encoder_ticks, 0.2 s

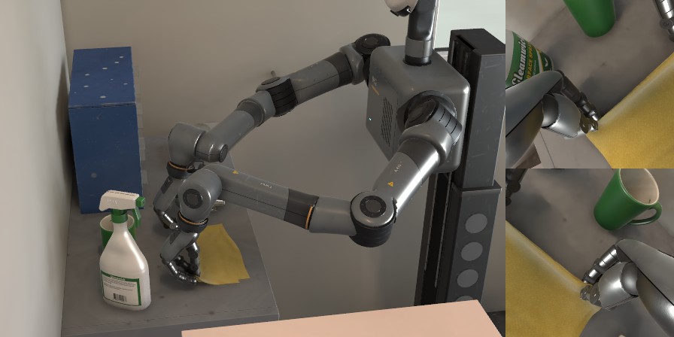R joints 76 7 -60 54 59 -81 50, 639 110 30, -39 -2 -92, 91 16 -39, 0, tips 17 40 124, 24 53 125, 6 50 125, -13 48 121. L joints 46 53 -36 84 64 -85 25, 636 293 30, -39 -2 -92, -92 9 39, 0, tips 15 -41 124, 24 -51 125, 6 -52 125, -13 -48 121. Torso joints 655. Camera 739 1724 1054, -14 -87 -47, -99 16 0
2911,2123,1367,2661,2717,1127,2613,0,17,40,124,24,53,125,6,50,125,-13,48,121,2576,2647,1636,3009,2775,1084,2338,0,15,-41,124,24,-51,125,6,-52,125,-13,-48,121,655

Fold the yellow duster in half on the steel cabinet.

2913,2121,1366,2654,2715,1132,2611,0,17,36,122,25,63,125,6,62,124,-14,64,121,2582,2642,1634,2998,2775,1084,2334,0,17,-36,122,24,-60,125,6,-61,125,-14,-64,122,655
